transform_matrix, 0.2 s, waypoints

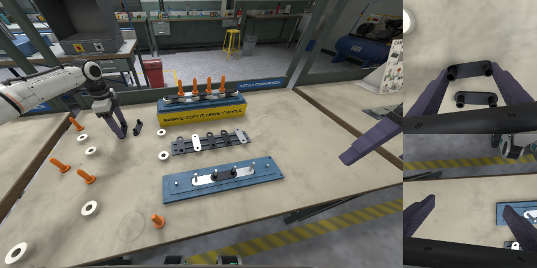R 315 -389 198, 0 0 -100, 0 100 0, 128. L 591 363 21, 0 0 -100, 97 26 0, 79. Base. Camera 150 0 447, 69 0 -72, 0 -100 0
right matrix: -1.000 0.000 0.000 0.315 0.000 1.000 0.001 -0.389 0.000 0.001 -1.000 0.198; gripper: 0.128
left matrix: -0.256 0.967 0.002 0.591 0.967 0.256 -0.002 0.363 -0.003 0.002 -1.000 0.021; gripper: 0.079
base: 0.000 0.000 0.000

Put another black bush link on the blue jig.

left matrix: -0.257 0.966 0.002 0.588 0.966 0.257 -0.002 0.362 -0.003 0.001 -1.000 0.068; gripper: 0.066
